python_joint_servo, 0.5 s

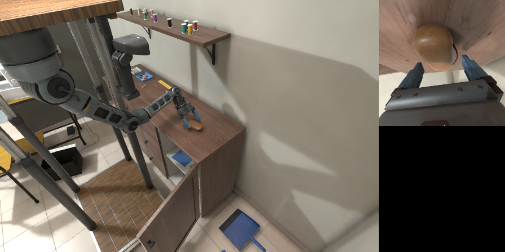R joints -110 29 11 66 -46 -93 86, 310 595 839, 64 12 -76, -19 98 -1, 94. Torso joints 480. Camera 1036 9 1650, -59 45 -67, 64 76 -5
arm.servo_j([-1.919, 0.500, 0.187, 1.148, -0.794, -1.622, 1.509])
arm.gripper.move(0.094)
torso.move(0.480)

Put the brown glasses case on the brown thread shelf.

arm.servo_j([-1.916, 0.500, 0.185, 1.109, -0.789, -1.592, 1.535])
arm.gripper.move(0.054)
